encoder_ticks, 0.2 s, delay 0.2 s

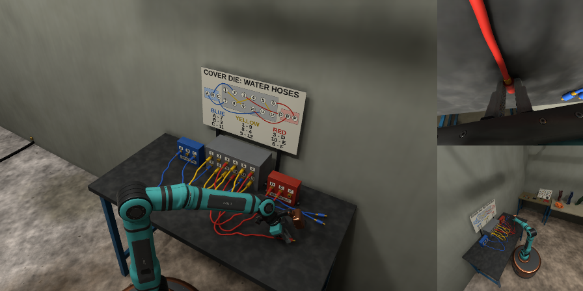R joints 60 -5 118 -27 39 47, 321 -579 17, 0 -57 -82, 100 0 0, 16. Base. Camera -718 -495 1220, 80 19 -57, 22 -97 0
2731,1995,3389,1741,2488,2581,16,0,0,2048

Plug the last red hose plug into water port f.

2732,1978,3348,1835,2508,2417,0,0,0,2048
